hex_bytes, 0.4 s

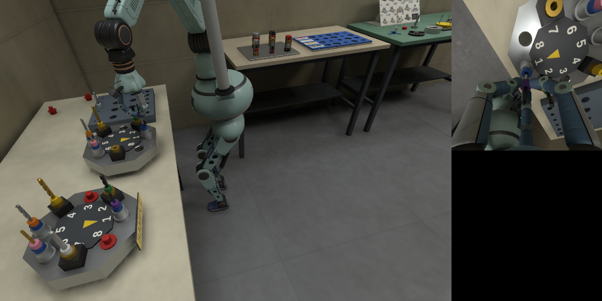R -322 409 722, 0 100 0, -76 0 65, 13, tips 0 -16 144, 12 7 143, -12 6 144. Base. Camera 1437, -3 63 77, 100 5 0

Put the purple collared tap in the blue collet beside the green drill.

8118078BF83B7E7802FFF800800800800800800800800800800800800
